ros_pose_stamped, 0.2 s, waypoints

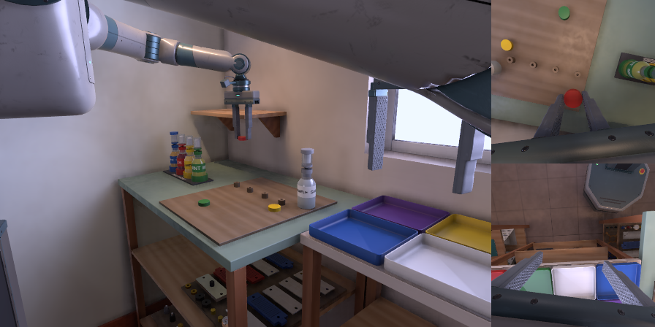R 541 -325 252, 0 0 -100, 0 100 0, 128. L 621 445 207, 0 0 -100, -53 85 0, 38. Base. Camera 133 -619 374, 41 88 -23, 90 -43 -3
right_pose: {position: {x: 0.5410, y: -0.3246, z: 0.2517}, orientation: {x: 0.000, y: -1.000, z: -0.001, w: 0.001}}
right_gripper: {position: 0.1280}
left_pose: {position: {x: 0.6215, y: 0.4448, z: 0.2067}, orientation: {x: -0.274, y: 0.962, z: -0.002, w: 0.002}}
left_gripper: {position: 0.0383}
base: {forward: 0.0000, left: 0.0000, turn_left: 0.000}

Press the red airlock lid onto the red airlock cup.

right_pose: {position: {x: 0.5407, y: -0.3246, z: 0.2519}, orientation: {x: 0.000, y: -1.000, z: 0.000, w: 0.000}}
left_pose: {position: {x: 0.5877, y: 0.5102, z: 0.2146}, orientation: {x: -0.241, y: 0.971, z: 0.002, w: 0.000}}
left_gripper: {position: 0.0354}
